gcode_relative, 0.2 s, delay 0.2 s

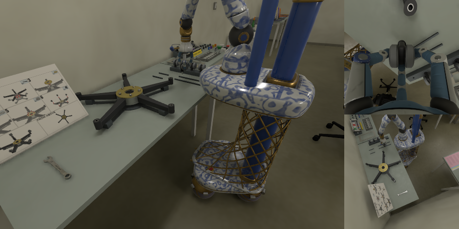R 384 -22 930, 0 0 -100, 40 -91 0, 35, tips 0 -31 145, 27 16 145, -12 7 144. Base. Camera -193 917 1296, 50 -66 -56, -81 -58 -3

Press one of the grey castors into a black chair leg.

G91 G1 X-9.5 Y45.5 Z4.6 A0.1 B0.0 C-6.2 S19.8
